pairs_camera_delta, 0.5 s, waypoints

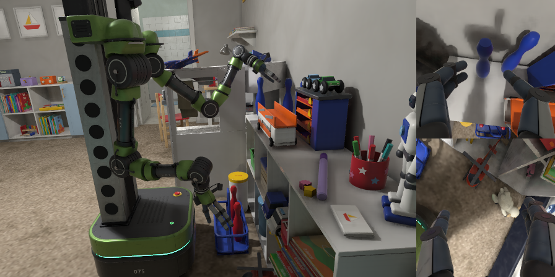R 37 323 1022, 44 89 9, 47 -15 -87, 126, tips 0 -75 146, 12 74 147, -12 74 147. L 363 -318 1431, 80 55 23, 7 30 -95, 64, tips 0 41 146, 12 -40 146, -12 -40 146. Camera 998, -6 -95 -30

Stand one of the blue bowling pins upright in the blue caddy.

R: position x=+0 y=+0 z=+0 index index_x=+0 index_y=+0 index_z=+0 | L: position x=+72 y=+47 z=+26 rotation rx=-0.1 ry=+0.6 rz=-0.2 grip=+1 thumb thumb_x=+0 thumb_y=+0 thumb_z=+0 index index_x=+0 index_y=+0 index_z=+0 middle middle_x=+0 middle_y=+0 middle_z=+0
